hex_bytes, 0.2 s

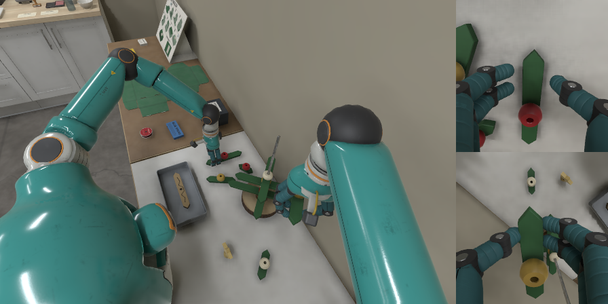R 153 444 206, -3 100 1, -95 -3 31, 20, tips 0 -20 145, 12 18 146, -12 17 146. L -49 770 593, 1 100 -3, -39 4 92, 39, tips 0 29 145, 12 -27 146, -12 -28 147. Base. Camera 1646, 2 78 63, 100 -2 0

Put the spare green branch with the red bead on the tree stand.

800800800800800800F548008008008008008008008008007F580D88F800800800BBA8007EC8028007FF8048008027FF800800800
